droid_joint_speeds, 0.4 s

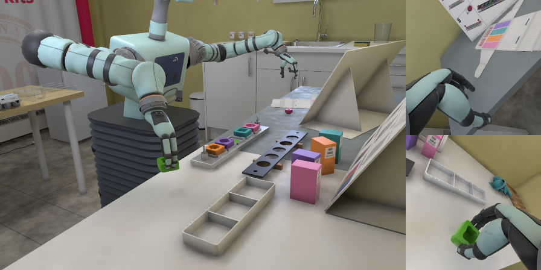R joints 44 109 -38 114 85 -71 96, 508 -486 71, 0 0 -100, 79 -61 0, 39, tips 13 14 104, 17 66 105, 3 66 105. L joints -16 77 46 96 112 -81 12, 426 586 77, -1 -1 -100, -100 5 1, 33, tips 12 -8 104, 12 -71 105, 5 -36 62. Torso joints 131. Base. Camera 975 -1047 384, -52 79 -33, 84 53 -5

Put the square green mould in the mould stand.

[0.25, -0.27, 0.18, 0.30, 0.16, -0.59, 0.22, 0.70, 0.000, 0.000, 0.000, 0.000, 0.000, 0.000, 0.000, 0.000, 0.000, 0.00, 0.00, 0.00, 0.00, 0.00, 0.00, 0.00, 0.58, 0.000, 0.000, 0.000, 0.000, 0.000, 0.000, 0.000, 0.000, 0.000, 0.000, 0.000, 0.000, 0.000]
